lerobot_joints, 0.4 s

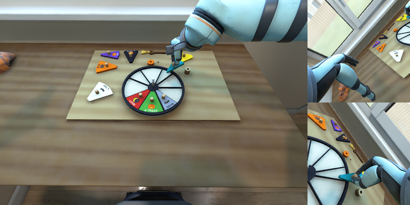R joints 125 58 -96 101 -125 67 -132, 635 -74 853, 0 0 -100, 97 24 0, 1, tips 13 30 104, 13 49 105, 6 38 54. L joints 17 103 50 114 138 -116 76, 454 365 1041, 0 0 -100, -100 0 0, 81, tips 13 10 103, 18 -89 104, 3 -90 105. Torso joints 83. Base. Head 0 35. Camera 268 1 1155, 54 0 -84, 0 -100 0
{"right_j1.pos": 124.9, "right_j2.pos": 57.6, "right_j3.pos": -95.5, "right_j4.pos": 101.5, "right_j5.pos": -125.1, "right_j6.pos": 67.4, "right_j7.pos": -132.0, "right_grip.pos": 2, "right_thumb_x.pos": 13.3, "right_thumb_y.pos": 29.6, "right_thumb_z.pos": 103.9, "right_index_x.pos": 13.3, "right_index_y.pos": 49.5, "right_index_z.pos": 105.1, "right_middle_x.pos": 5.8, "right_middle_y.pos": 37.7, "right_middle_z.pos": 53.9, "left_j1.pos": 17.1, "left_j2.pos": 103.4, "left_j3.pos": 49.9, "left_j4.pos": 114.4, "left_j5.pos": 137.5, "left_j6.pos": -116.1, "left_j7.pos": 76.1, "left_grip.pos": 100, "left_thumb_x.pos": 12.7, "left_thumb_y.pos": 10.4, "left_thumb_z.pos": 103.3, "left_index_x.pos": 17.8, "left_index_y.pos": -89.1, "left_index_z.pos": 104.2, "left_middle_x.pos": 3.5, "left_middle_y.pos": -89.6, "left_middle_z.pos": 105.2, "t1.pos": 82.7, "forward.pos": 0.0, "left.pos": 0.0, "turn_left.pos": 0.0, "pan.pos": 0.1, "tilt.pos": 35.5}

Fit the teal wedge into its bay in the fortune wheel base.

{"right_j1.pos": 124.5, "right_j2.pos": 54.3, "right_j3.pos": -94.9, "right_j4.pos": 103.1, "right_j5.pos": -126.7, "right_j6.pos": 66.6, "right_j7.pos": -129.8, "right_grip.pos": 0, "right_thumb_x.pos": 13.7, "right_thumb_y.pos": 34.5, "right_thumb_z.pos": 103.0, "right_index_x.pos": 14.1, "right_index_y.pos": 44.0, "right_index_z.pos": 103.5, "right_middle_x.pos": 5.8, "right_middle_y.pos": 37.1, "right_middle_z.pos": 54.4, "left_j1.pos": 17.1, "left_j2.pos": 103.4, "left_j3.pos": 49.9, "left_j4.pos": 114.4, "left_j5.pos": 137.5, "left_j6.pos": -116.0, "left_j7.pos": 76.1, "left_grip.pos": 100, "left_thumb_x.pos": 12.7, "left_thumb_y.pos": 10.4, "left_thumb_z.pos": 103.3, "left_index_x.pos": 17.8, "left_index_y.pos": -89.1, "left_index_z.pos": 104.2, "left_middle_x.pos": 3.5, "left_middle_y.pos": -89.6, "left_middle_z.pos": 105.2, "t1.pos": 82.7, "forward.pos": 0.0, "left.pos": 0.0, "turn_left.pos": 0.0, "pan.pos": 0.1, "tilt.pos": 35.5}
